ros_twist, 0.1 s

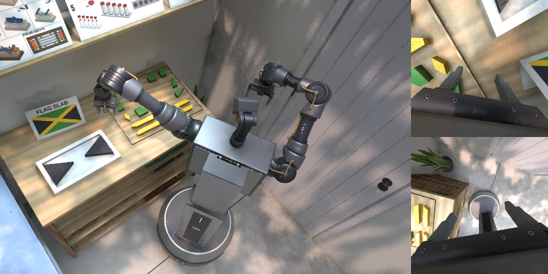R 456 -26 274, 0 0 -100, 0 -100 0, 110. L 112 710 81, 0 0 -100, -33 94 0, 73. Base. Camera -751 62 1574, 54 5 -84, 35 -92 17

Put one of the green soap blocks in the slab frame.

right_twist: {linear: {x: 0.000, y: 0.000, z: 0.000}, angular: {x: 0.00, y: 0.00, z: 0.00}}
right_gripper: {position: 0.110}
left_twist: {linear: {x: 0.217, y: -0.033, z: 0.004}, angular: {x: 0.02, y: 0.02, z: -0.42}}
left_gripper: {position: 0.076}
cmd_vel: {linear: {x: 0.000, y: 0.000}, angular: {z: 0.00}}
